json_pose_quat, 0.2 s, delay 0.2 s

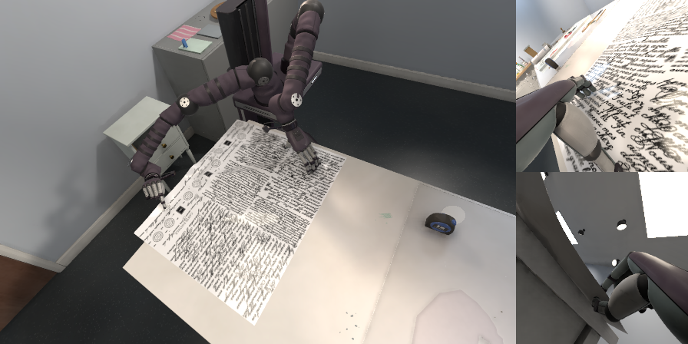R -5 -870 907, 80 -53 -28, 33 0 95, 0, tips 14 34 140, 15 46 142, 7 37 67, -9 35 58, -23 35 53. L 353 -421 894, 2 -1 -100, -90 43 -2, 114, tips 16 48 120, 21 -133 123, 4 -134 123, -12 -134 119, -31 -134 100. Camera 664 -994 1754, -40 42 -81, 83 54 -13
{"right": {"position": [-0.005, -0.870, 0.907], "rotation": [0.554, 0.665, 0.442, 0.236], "gripper": 0.000, "thumb": [0.014, 0.034, 0.140], "index": [0.015, 0.046, 0.142], "middle": [0.007, 0.037, 0.067], "ring": [-0.009, 0.035, 0.058], "little": [-0.023, 0.035, 0.053]}, "left": {"position": [0.353, -0.421, 0.894], "rotation": [0.006, -0.535, 0.845, -0.007], "gripper": 0.114, "thumb": [0.016, 0.048, 0.120], "index": [0.021, -0.133, 0.123], "middle": [0.004, -0.134, 0.123], "ring": [-0.012, -0.134, 0.119], "little": [-0.031, -0.134, 0.100]}}

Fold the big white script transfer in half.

{"right": {"position": [0.000, -0.869, 0.929], "rotation": [0.512, 0.684, 0.489, 0.176], "thumb": [0.017, 0.052, 0.134], "index": [0.019, 0.026, 0.133], "middle": [0.007, 0.037, 0.066], "little": [-0.023, 0.035, 0.052]}, "left": {"position": [0.353, -0.420, 0.891], "rotation": [0.005, -0.536, 0.844, -0.006], "thumb": [0.017, 0.047, 0.121], "middle": [0.004, -0.133, 0.124], "ring": [-0.012, -0.134, 0.118]}}
